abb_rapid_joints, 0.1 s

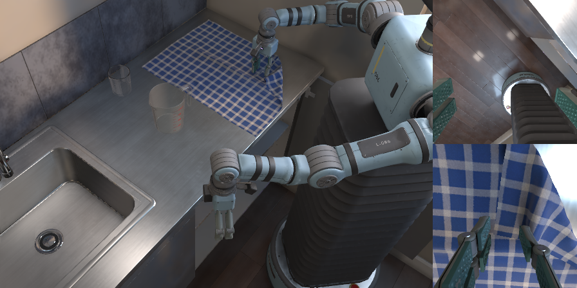R joints -3 58 96 57 -91 138, 296 -467 951, -2 -1 -100, -73 68 1, 38. L joints 63 0 42 0 -106 0, 552 212 1054, 0 0 -100, 0 -100 0, 120. Torso joints 484. Camera 675 782 2090, -11 -61 -78, -99 12 4
T_ROB_R: MoveAbsJ [-3.0,58.1,95.6,57.4,-91.0,137.6], vmax, fine, tool0;
T_ROB_R: g_MoveTo 38.0;
T_ROB_L: MoveAbsJ [63.4,0.0,42.3,0.0,-105.7,-0.1], vmax, fine, tool0;
T_ROB_L: g_MoveTo 120.0;
Set_torso [484.3];

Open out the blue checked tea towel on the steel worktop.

T_ROB_R: MoveAbsJ [-3.2,58.1,95.6,57.4,-90.8,138.0], vmax, fine, tool0;
T_ROB_R: g_MoveTo 34.0;
T_ROB_L: MoveAbsJ [63.4,0.0,42.4,0.0,-105.8,-0.1], vmax, fine, tool0;
